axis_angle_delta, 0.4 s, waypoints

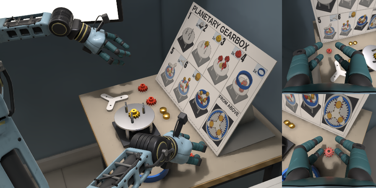R 523 -162 43, 72 32 -61, 41 -91 0, 30, tips 19 -23 131, 19 23 131, -19 23 131, -19 -23 131. L 509 217 149, 74 -28 -61, -36 -93 0, 30, tips 19 23 131, 19 -23 131, -19 -23 131, -19 23 131. Base. Camera 116 -762 763, 33 73 -59, 89 -46 -7

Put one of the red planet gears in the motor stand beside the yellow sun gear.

right position: 0.0 0.0 -0.9; thumb: 0.0 0.0 0.0; index: 0.0 0.0 0.0; middle: 0.0 0.0 0.0; ring: 0.0 0.0 0.0
left position: 0.0 0.0 0.0; gripper: 3.0; thumb: 0.0 0.1 -0.1; index: 0.0 0.0 0.0; middle: 0.0 0.0 0.0; ring: 0.0 0.0 0.0
base: 0.0 0.0 0.0
